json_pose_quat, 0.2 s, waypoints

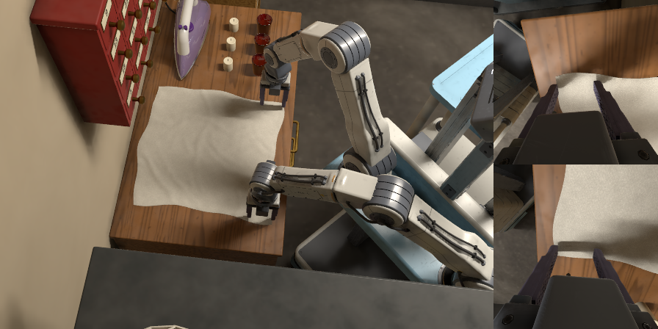R 279 -550 26, 0 0 -100, 71 -71 0, 55. L 540 -289 26, 0 0 -100, 71 -71 0, 55. Camera 926 70 1440, -29 -32 -90, -78 63 2
{"right": {"position": [0.279, -0.550, 0.026], "rotation": [0.002, -0.924, -0.383, -0.001], "gripper": 0.055}, "left": {"position": [0.540, -0.289, 0.026], "rotation": [0.002, -0.924, -0.382, 0.000], "gripper": 0.055}}

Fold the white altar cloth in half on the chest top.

{"right": {"position": [0.278, -0.548, 0.019], "rotation": [0.001, -0.924, -0.383, -0.001]}, "left": {"position": [0.541, -0.290, 0.017], "rotation": [0.001, -0.924, -0.382, 0.000]}}
